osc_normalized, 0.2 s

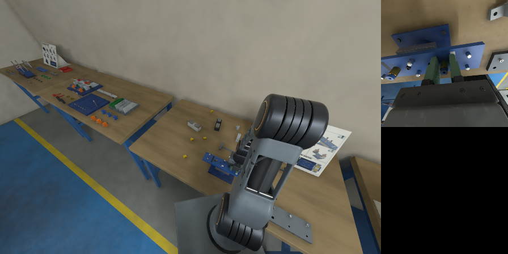R 300 -149 92, 1 0 -100, -62 -78 0, 23. Base. Head -10 46. Camera 20 152 763, 68 -12 -72, -17 -98 0

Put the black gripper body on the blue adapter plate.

[0.003, 0.004, 0.074, 0.000, 0.000, 0.000, 0.36, 0.000, 0.000, 0.000, 0.000, 0.000]
